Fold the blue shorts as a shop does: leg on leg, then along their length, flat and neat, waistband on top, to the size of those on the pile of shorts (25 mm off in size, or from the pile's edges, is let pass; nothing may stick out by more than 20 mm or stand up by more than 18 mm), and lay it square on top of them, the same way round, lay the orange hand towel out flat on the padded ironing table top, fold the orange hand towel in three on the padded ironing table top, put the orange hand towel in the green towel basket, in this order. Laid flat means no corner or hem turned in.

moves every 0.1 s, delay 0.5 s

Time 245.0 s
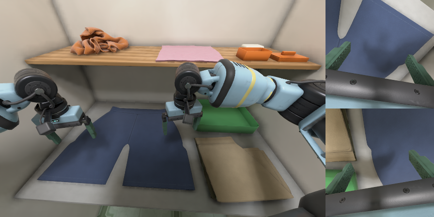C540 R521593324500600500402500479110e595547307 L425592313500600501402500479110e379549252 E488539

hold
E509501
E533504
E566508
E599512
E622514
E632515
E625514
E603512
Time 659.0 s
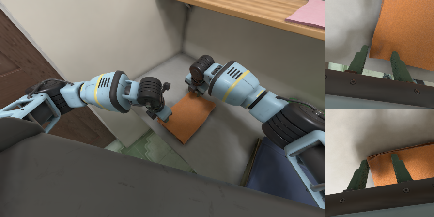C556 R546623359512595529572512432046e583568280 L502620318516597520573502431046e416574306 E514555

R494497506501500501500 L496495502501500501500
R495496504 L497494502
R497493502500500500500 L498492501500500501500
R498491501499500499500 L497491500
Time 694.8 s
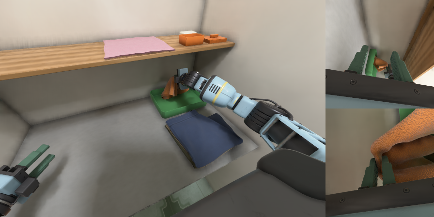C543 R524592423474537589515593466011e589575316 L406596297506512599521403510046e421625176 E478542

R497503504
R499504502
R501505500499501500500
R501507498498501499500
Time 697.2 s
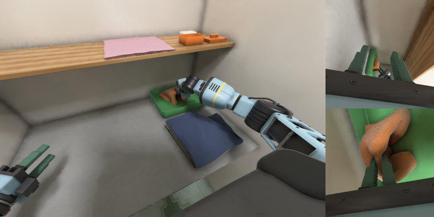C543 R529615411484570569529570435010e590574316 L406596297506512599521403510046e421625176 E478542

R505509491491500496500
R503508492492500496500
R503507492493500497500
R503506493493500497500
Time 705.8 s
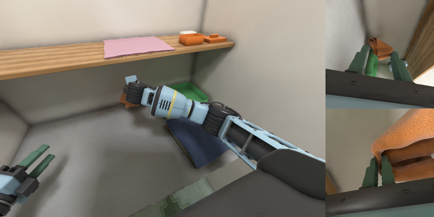C543 R461585386468535588517593469009e551578317 L406596297506512599521403510046e421625176 E478542

hold
hold
hold
hold
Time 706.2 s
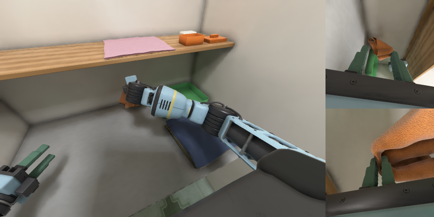C543 R461585386468535588517593469009e551578317 L406596297506512599521403510046e421625176 E478542

hold
hold
hold
hold
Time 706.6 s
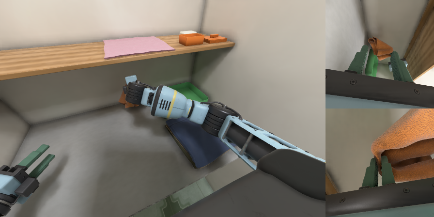C543 R461585386468535588517593469009e551578317 L406596297506512599521403510046e421625176 E478542

hold
hold
hold
hold
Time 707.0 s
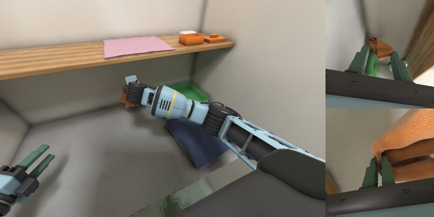C543 R461585386468535588517593469009e551578317 L406596297506512599521403510046e421625176 E478542

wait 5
B502497503
B508491509
B514484516
B518480520
B516482518
B510489510
hold
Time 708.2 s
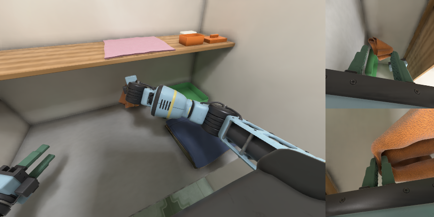C542 R461585387468535588517593469009e551578318 L406596297506512599521403510046e421625177 E478542

hold
hold
hold
hold
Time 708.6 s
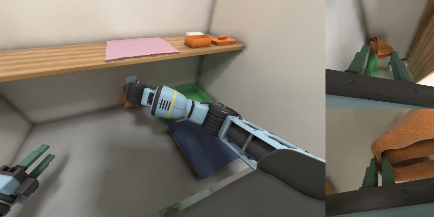C543 R461585386468536588517593468009e551578316 L406596297506512599521403511046e420625175 E478542

hold
hold
hold
hold
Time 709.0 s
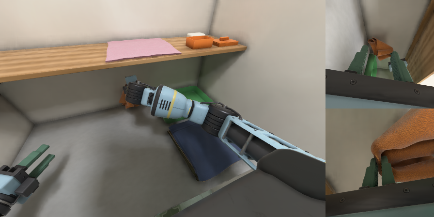C542 R461585386468535588517593469009e551578317 L406596297506512599521403510046e421625176 E478542

hold
hold
hold
hold
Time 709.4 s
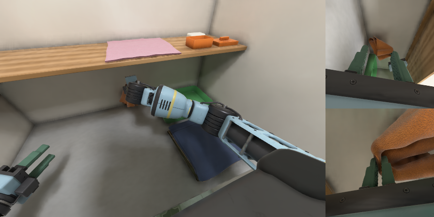C543 R461585386468535588517593469009e551578317 L406596297506512599521403510046e421625176 E478542

hold
R501502495
R501505489500500500500
R501506486499500499500
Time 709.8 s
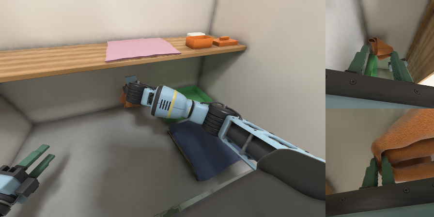C543 R461585386468535588517593469009e551578317 L406596297506512599521403510046e421625176 E478542

R502507485
R502508483499500499500
R502508482
R502509481499500499500
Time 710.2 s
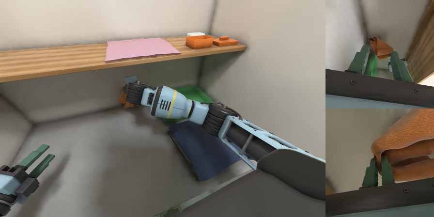C543 R461586385468536588517593468009e552579316 L406596297506512599521403510046e421625176 E478542

R503510481499500499500
R503509481498500499500
R503510481497501498500
R503510482497501498500
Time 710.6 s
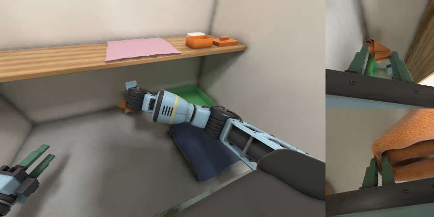C543 R462589378468537587518593467009e554582315 L406596297506512599521403510046e421625176 E478542

R503510483497500498500
R504509484497500498500
R504509485497501498500
R503509486497501498500e501501499
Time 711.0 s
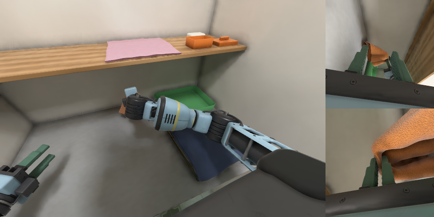C543 R464593369469540586519591464009e555586314 L406596297506512599521403510046e421625176 E478542

R502507488497500499500
R503506490498500499500
R502506491498500498500
R501503495
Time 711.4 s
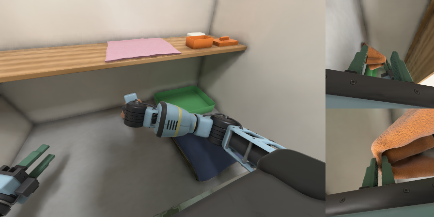C543 R465597362471545585521589460009e556589312 L406596297506512599521403510046e421625176 E478542

R500500499499500500500
R500500500499500500500
hold
hold
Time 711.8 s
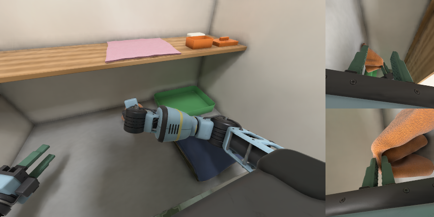C543 R466601357473548583523587457009e557590312 L406597297506512599521403510046e421625176 E478542

hold
hold
hold
hold
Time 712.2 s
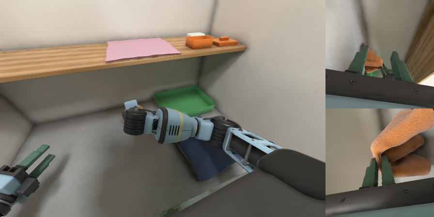C543 R467601356473549583523587456009e556590312 L406597297506512599521403510046e421625176 E478542

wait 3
R497501498499500499500
R494503497498500499500
R493504496
R492504496498500499500
R491504495498500499500
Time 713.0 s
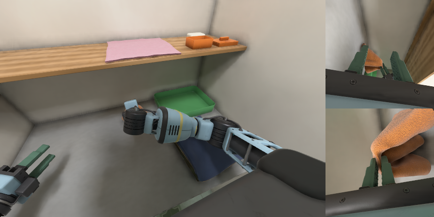C543 R467601356473549583523587456009e556590312 L406597297506512599521403510046e421625176 E478542

R490505495498500499500
R489506495497500499500
R489507495497500499500
R488507494497500498500
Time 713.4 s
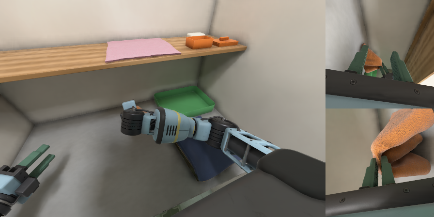C543 R464602355473551582524586454009e553590311 L406597297506512599521403510046e421625176 E478542

R487508493497500498500
R486508493496500499500
R486509494496500499500
R485510494496500498500
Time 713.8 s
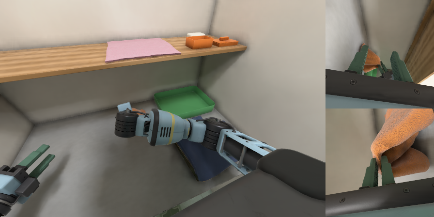C543 R460605353474554580525584451009e548590310 L406597297506512599521403510046e421625176 E478542

R484511492496500498500
R483511492496500498500
R484512493495500498500
R485512493495500497500
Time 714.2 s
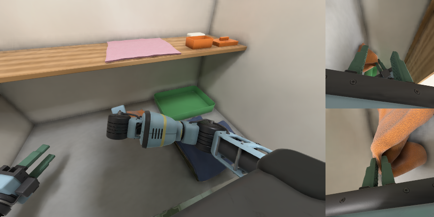C543 R454608350476558577527581447009e542591308 L406597297506512599521403510046e421625176 E478542

R487512494495500497500
R488511494495500498500
R488511494495500498500
R489511495495500498500
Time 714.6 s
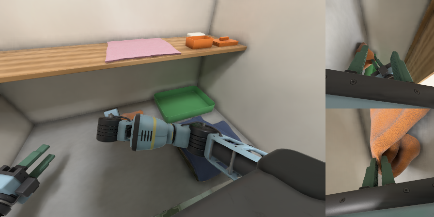C543 R447613347478563574529577443009e534590304 L406597297506512599521403510046e421625176 E478542

R490510496495500498500
R491510496495499498500
R492510496496499498500
R493509496496500498500
